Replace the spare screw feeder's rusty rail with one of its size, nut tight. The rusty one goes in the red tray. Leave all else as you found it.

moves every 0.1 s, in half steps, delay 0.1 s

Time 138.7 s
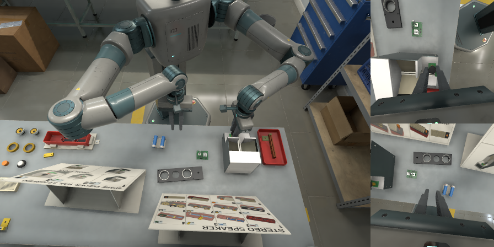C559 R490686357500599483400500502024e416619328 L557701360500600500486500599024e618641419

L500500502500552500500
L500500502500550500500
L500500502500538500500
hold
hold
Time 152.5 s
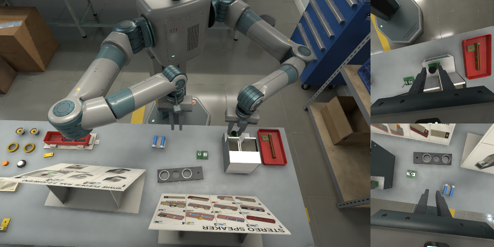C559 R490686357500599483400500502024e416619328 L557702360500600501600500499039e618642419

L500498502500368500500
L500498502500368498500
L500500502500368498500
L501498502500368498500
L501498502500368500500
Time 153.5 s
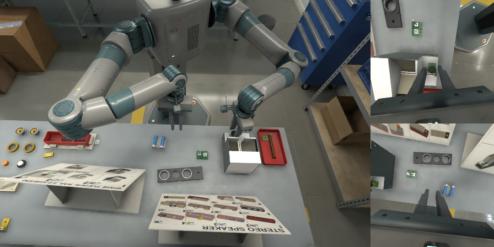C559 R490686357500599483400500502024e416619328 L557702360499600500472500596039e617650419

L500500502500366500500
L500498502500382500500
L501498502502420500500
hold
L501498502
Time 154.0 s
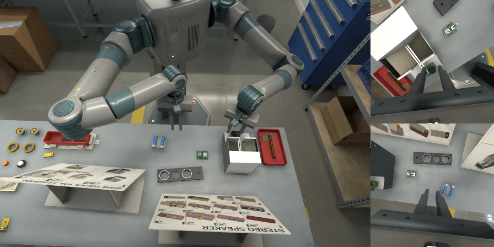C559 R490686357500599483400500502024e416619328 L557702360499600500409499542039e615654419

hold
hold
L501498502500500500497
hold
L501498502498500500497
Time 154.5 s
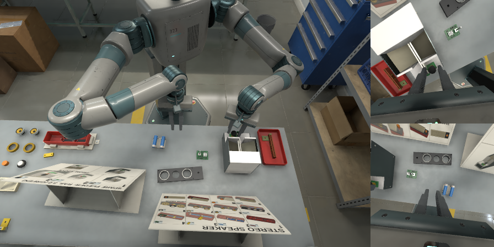C559 R490686357500599483400500502024e416619328 L557702360499600500407499537036e615654419

hold
L500498502500500500497
L500498502500500500500
L500498502500500500497
hold
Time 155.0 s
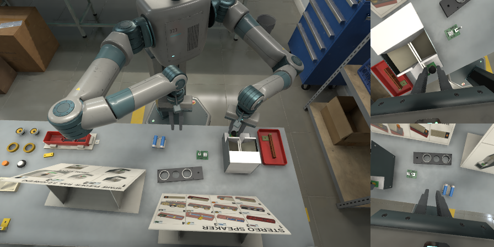C559 R490686357500599483400500502024e416619328 L557702360499600500407499537030e615654419

L501498504500500500497
hold
L501498504500500500497
hold
L501498502500500500497
L501498502500500500497
L500498502500500500497
hold
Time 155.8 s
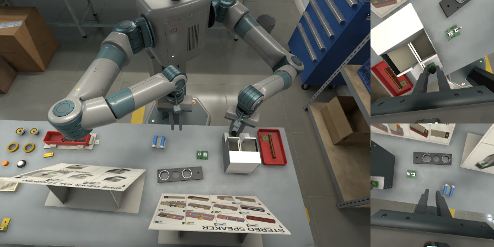C559 R490686357500599483400500502024e416619328 L557702359499600500407499537025e615654419

hold
L501498502500512500500
L501498502500544500500
L501498504500574500500
L499498504500596500500
L499498504500604500500
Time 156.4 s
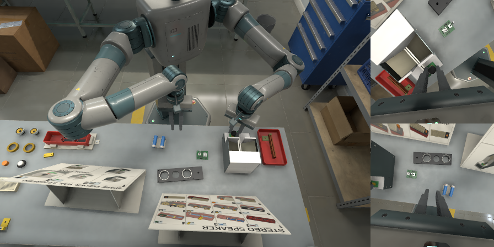C559 R490686357500599483400500502024e416619328 L557702359499600500419499559025e615653419

L499498504500606500500
L499498504500606500500
L501498504500606500500
L501498502500606500500
L501498502500606502500
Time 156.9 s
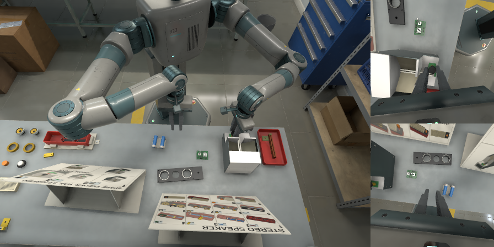C559 R490686357500599483400500502024e416619328 L557702360500600501480499598025e616650419

L501498502500606502500
L501498502500606502500
L500498502498606500500
L500498502498606500500
L500498502498606500500
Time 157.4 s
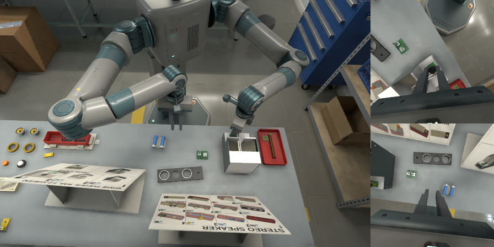C559 R490686357500599483400500502024e416619328 L557702360500600501552499585025e617647419

L500498502498606500500
L500498502498606501500
L500498502500606502500
L500498502500606502500
L500498502500606500500
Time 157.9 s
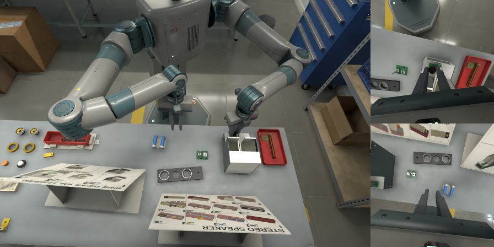C559 R491686357500599483400500502024e416619328 L557702360500600501596500527025e617645419

L500498502498606501500
L500498502498592501500
L500498502500562502500
hold
hold
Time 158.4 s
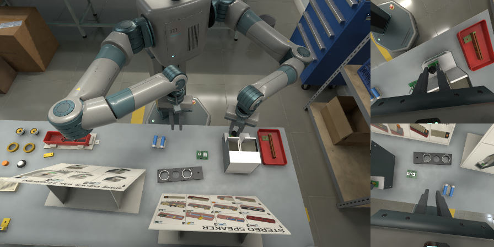C559 R491686357500599483400500502024e416619328 L557702360500600500594500465025e618643419

L500498502
hold
L500498502500500500514
hold
hold
hold
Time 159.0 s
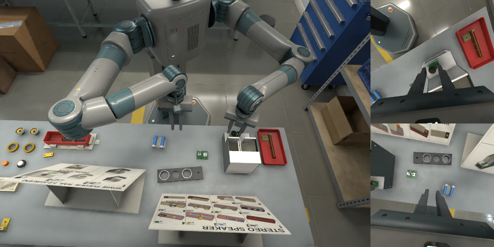C559 R490686357500599483400500502024e416619328 L557702360500600501593500463039e618643418

hold
L501498502500484500500
L501498502500446500500
L501498502500408500500
L501498504500382500500
L501500504500372500500
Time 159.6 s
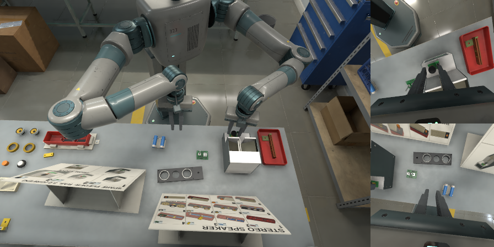C559 R490686357500599483400500502024e416619328 L557702360500600501599500485039e618643419

L499500504500368500500
L500498502500366500500
L500498502500366500500
L500498502500368498500
L500500502500368498500
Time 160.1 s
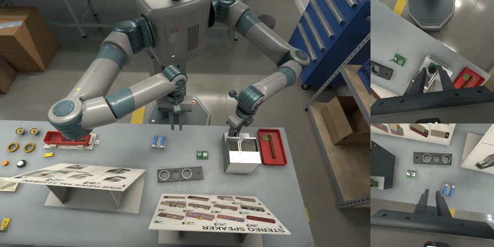C559 R490686357500599483400500502024e416619328 L557702360499600501572500570039e617647419

L500498502500368500500
L500498502500368500500
L500498502500368500500
L500498502500368500500
L500498502500368500500
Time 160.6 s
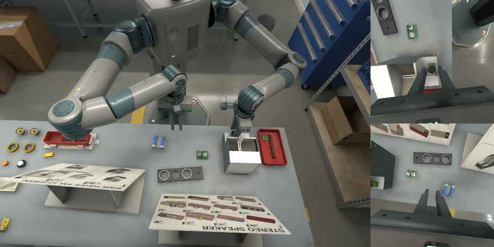C559 R490686357500599483400500502024e416619328 L557702360499600500487500599039e616652419

L501500502502368500500
L501498502502368500500
L501498502502390500500
L501498502500430500500
hold
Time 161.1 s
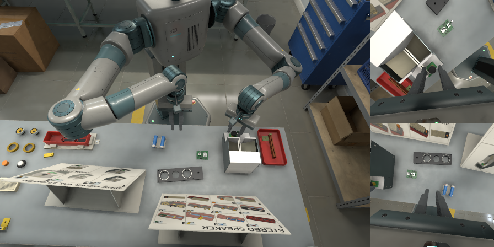C559 R490686357500599483400500502024e416619328 L557702360499600500413499550039e614657419

L500498502
L499498504500498500500
hold
hold
hold
L501498502500500500497
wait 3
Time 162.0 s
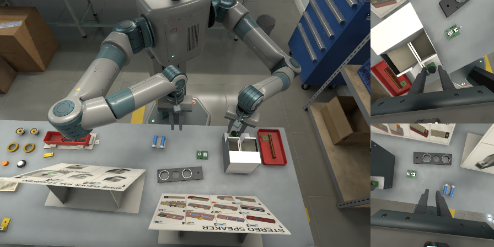C559 R490686357500599483400500502024e416619328 L557702360499600500407499537039e614658419

hold
hold
L500498502500500500497
hold
L500498502500500500497
hold
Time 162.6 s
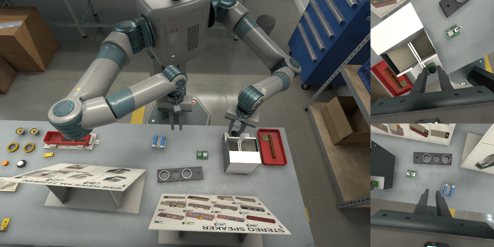C559 R490686357500599483400500502024e416619328 L557702360499600500407499537033e614658419

L500498502498500500497
hold
L500498502500500500497
L501500504500500500500
L501500504500500500497
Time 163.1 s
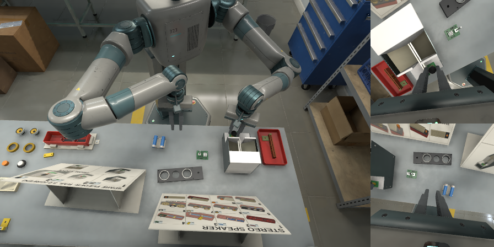C559 R490686357500599483400500502024e416619328 L557702359499600500407499537025e614658419

hold
L501500504500500500497
L501498502500500500497
L500498502500500500497
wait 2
L500498502500518500500
L500498502500550500500
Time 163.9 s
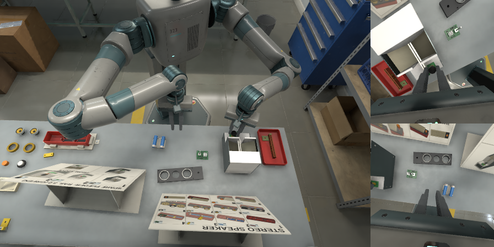C559 R490686357500599483400500502024e416619328 L557702359499600500407499537025e614658419

L499498504500580500500
L501498504500598500500
L501498504500604500500
L501498504500606500500
L501498504500606500500
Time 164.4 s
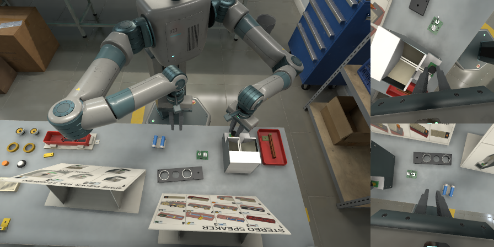C559 R490686357500599483400500502024e416619328 L557702360499600500442499582025e615655419

L500498502500606500500
L500498502500604500500
L500498502500606500500
L501498502500606500500
L501498502500606502500
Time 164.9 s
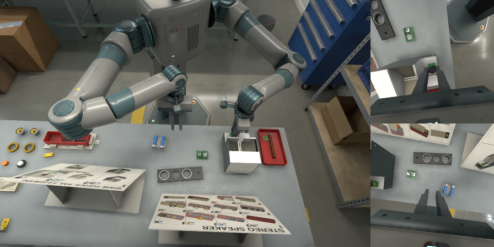C559 R490686357500599483400500502024e416619328 L557702360500600501513499599025e616651419

L501498502500606502500
L501498502500606500500
L501498502498606500500
L501498502498606500500
L500498502498606500500
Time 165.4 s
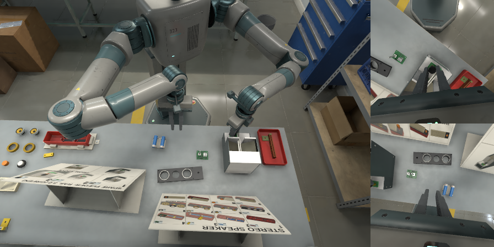C559 R490686357500599483400500502024e416619328 L557702360500600501577500564025e616648419

L500498502500606500500
L501498502500606502500
L501498502500606502500
L501498502500606502500
L501498502498588500500
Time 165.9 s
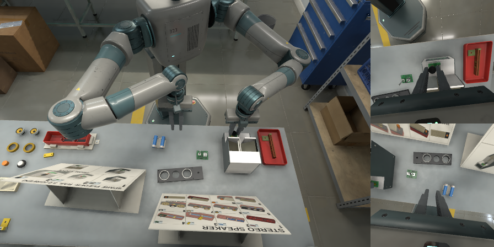C559 R490686357500599483400500502024e416619328 L557702360500600501600500494025e617645419

L500498502500556500500
hold
hold
hold
hold
L500498502500500500514
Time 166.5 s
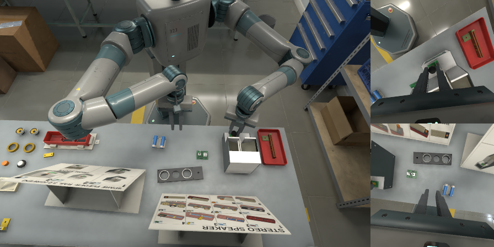C559 R490686357500599483400500502024e416619328 L557702360500600501593500463025e617644418

hold
hold
hold
hold
L501498504500478500500
L501498504500438500500
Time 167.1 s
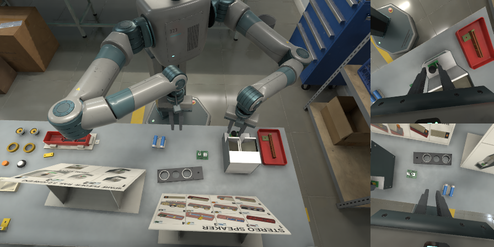C559 R490686357500599483400500502024e416619328 L557702360500600501593500463039e617644418

L501498502500400500500
L500498502500378500500
L500498502500370500500
L500498502500368500500
L500498502500368500500
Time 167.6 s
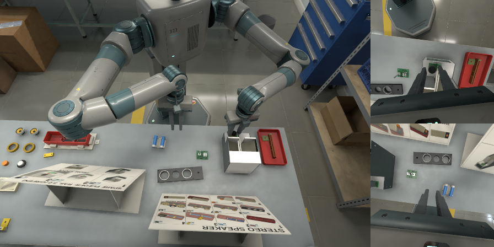C559 R490686357500599483400500502024e416619328 L557702360499600501594500533039e617647419

L500500502500368498500
L500498502500368498500
L500498502500368498500
L501498504500368500500
L501498502500368500500
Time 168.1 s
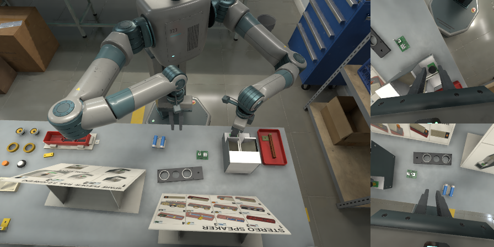C559 R490686357500599483400500502024e416619328 L557702360499600501530499595039e616651419

L501500502500366500500
L500500502500366500500
L500500502500368500500
L500498502500368500500
L501498502502370500500
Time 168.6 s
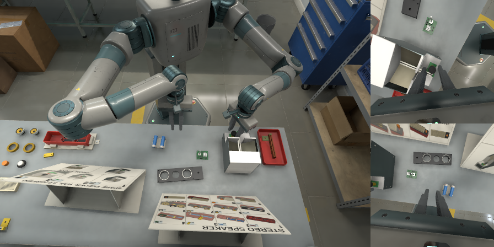C559 R490686357500599483400500502024e416619328 L557702360499600500441500580039e615656420

L501498502500396500500
L501498502
L500498502500474500500
hold
L500498502
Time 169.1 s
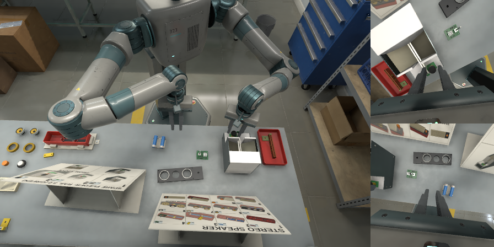C559 R490686357500599483400500502024e416619328 L557702360499600499407499537039e613660420

hold
hold
L500498502500500500497
hold
L501498502500500500497
hold
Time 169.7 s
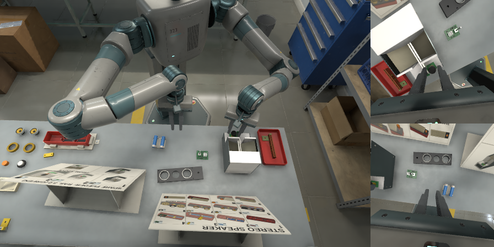C559 R490686357500599483400500502024e416619328 L557702359499600499407499537036e613660420

L501498502500500500497
hold
L499498504500500500497
hold
L499498504500500500497
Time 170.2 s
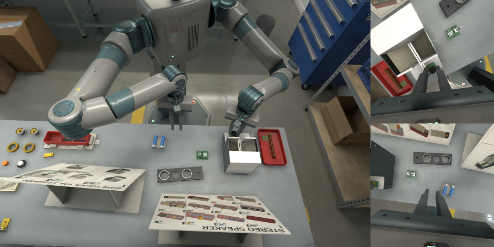C559 R490686357500599483400500502024e416619328 L557702359499600500407499537027e613660420

hold
L500498502500500500497
hold
L500498502500500500497
L500498502500500500497
L500498502500500500497
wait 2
L500498502498510500500
L500498502498536500500
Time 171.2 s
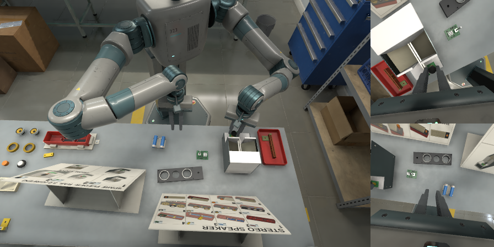C559 R490686357500599483400500502024e416619328 L557702360499600500407499537025e613660419

L500498502498564500500
L500498502500584500500
L499498504500592500500
L499498504500594500500
L499498504500594502500
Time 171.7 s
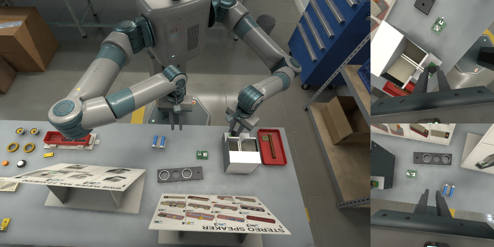C559 R490686357500599483400500502024e416619328 L557702360499600500435499576025e614657419

L500498502500594502500
L500498502500594502500
L501498502500594500500
L501498502500592500500
L501498502500572500500
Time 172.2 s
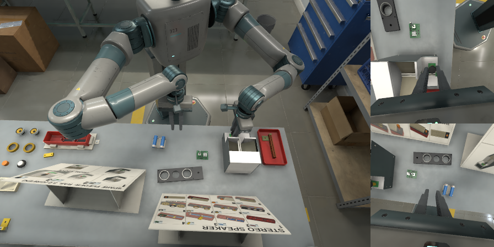C559 R490686357500599483400500502024e416619328 L557702360499600501495499600025e615654419

hold
L500498502500518500500
hold
hold
hold
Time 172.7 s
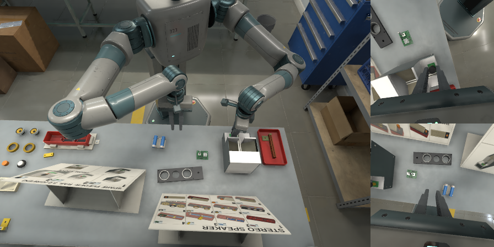C559 R490686357500599483400500502024e416619328 L557702360499600501521499598025e616652419

L500498502500500500514
hold
hold
hold
L501498504
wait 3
L500502502
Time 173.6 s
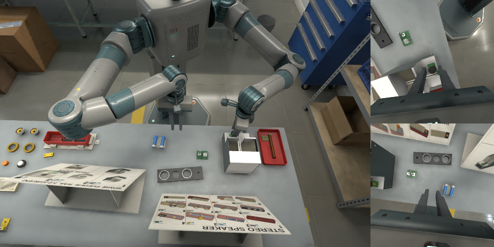C559 R490686357500599483400500502024e416619328 L557702360499600501521499598039e616652419

L500506502e502498500
Le502496500
L501502504
hold
hold
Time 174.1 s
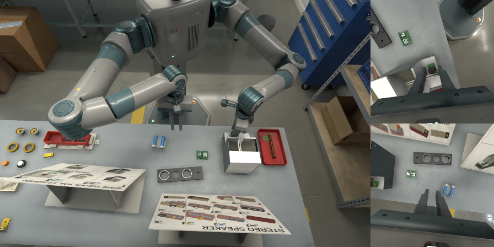C559 R490686357500599483400500502024e416619328 L557703360499600501521499598039e616652419

hold
hold
L500498502498500500497
hold
L500498502498500500497
hold
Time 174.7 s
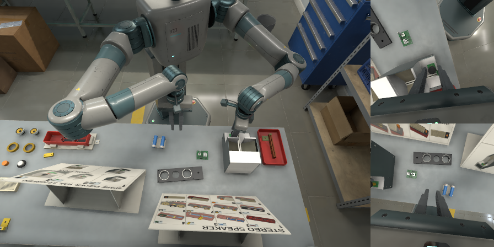C559 R490686357500599483400500502024e416619328 L557703360499600501521499598036e616651419

L501498502500500500497
hold
L501498502500500500497
hold
L500498502500500500497
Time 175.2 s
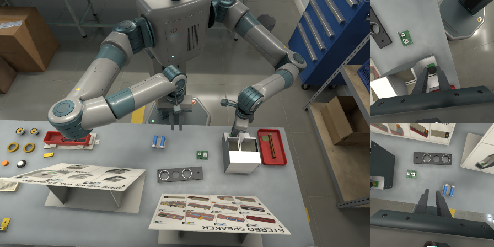C559 R490686357500599483400500502024e416619328 L557703360499600501521500598027e616651419

hold
L501498504500500500497
hold
L501498504500500500497
L501498502500500500497
L500498502500500500497
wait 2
L500498502500506500500
L501498502500518500500
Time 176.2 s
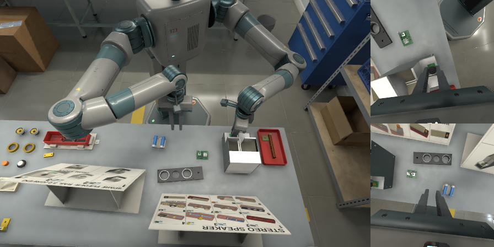C559 R490686357500599483400500502024e416619328 L557703360499600501521500598025e616651419

L501498502500532500500
L501498502500538500500
L501498502500540502500
L500498502500540502500
L500498502500542502500
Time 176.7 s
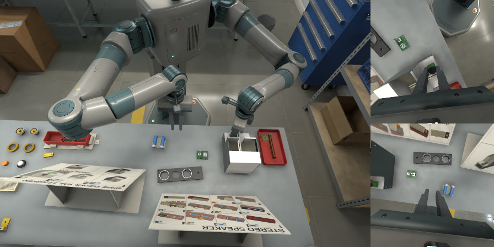C559 R490686357500599483400500502024e416619328 L557703360499600501539500592025e616651419

L500498502498542500500
L500498502498542500500
L500498502498540500500
L500498502500540502500
L500498502500540502500
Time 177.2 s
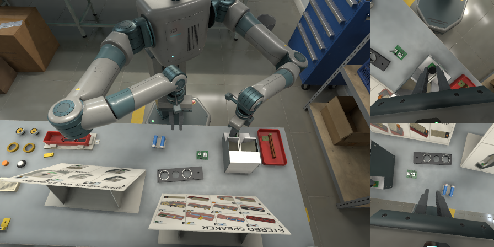C559 R490686357500599483400500502024e416619328 L557703360499600501564500577025e616649419

L500498502500542502500
L500498502498542500500
L500498502498542501500
L500498502498540501500
L500498502498540501500
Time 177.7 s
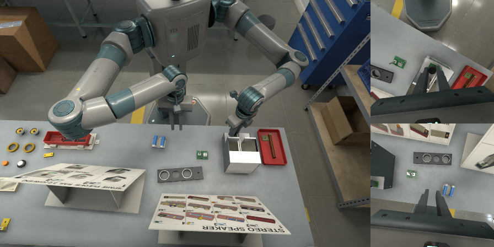C559 R490686357500599483400500502024e416619328 L557703360499600501583500555025e617648419

L500498502498540501500
L500498502498534501500
L500498502500522500500
hold
hold
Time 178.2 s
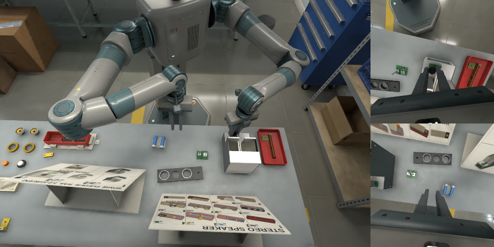C559 R490686357500599483400500502024e416619328 L557703360499600501595501532025e617647419

hold
L500498502500504502500
L500498502498526501500
L500498502498550501500
L500498502498570501500
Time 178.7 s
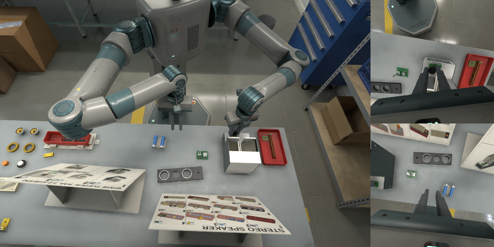C559 R490686357500599483400500502024e416619328 L557703360499600501597501525025e617647419

L500498502500580502500
L500498502500582502500
L500498502500578502500
L500498502498556501500
hold
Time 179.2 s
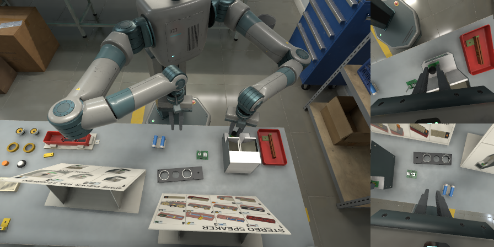C559 R490686357500599483400500502024e416619328 L557703360499600501596501471025e617645419

hold
hold
hold
L500498502500500500514
hold
hold
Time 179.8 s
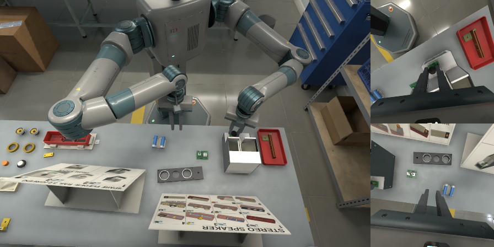C559 R490686357500599483400500502024e416619328 L557703360499600500593501463034e618645419

hold
hold
L501498502500478500500
L501498502500438500500
L501498502500400500500
L501498502500378498500
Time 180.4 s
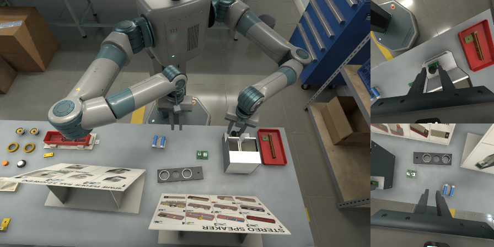C559 R490686357500599483400500502024e416619328 L557703360499600501596501473039e618646419

L501500504502370499500
L500500502502368499500
L500498502502368499500
L500498502502368499500
L500498502500368498500
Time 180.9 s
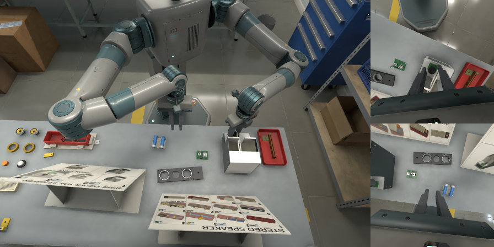C559 R490686357500599483400500502024e416619328 L558703360499600501581500558039e617649419

L500500502500368498500
L500498502500368498500
L500498502502368500500
L501498504502366500500
L501498502502366499500
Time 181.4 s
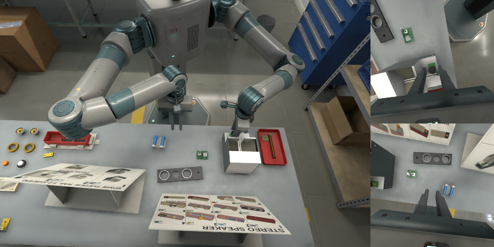C559 R490686357500599483400500502024e416619328 L557703360499600501502499600039e615654419

L501498502502368499500
L500498502502368499500
L500498502502370499500
L499498504500398498500
L499500504500438498500
